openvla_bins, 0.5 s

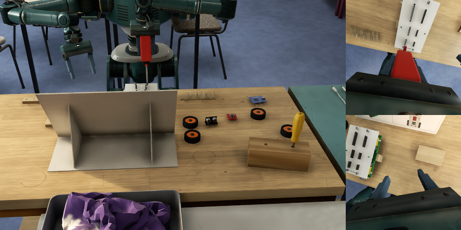R -348 -162 1554, 23 96 18, -85 29 -44, 74. L -106 -251 1571, 0 85 53, -100 3 -5, 42. Base. Camera 844, 0 -84 -54

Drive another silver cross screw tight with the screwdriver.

128 128 128 128 128 128 172 128 128 128 128 128 128 74 128 128 128
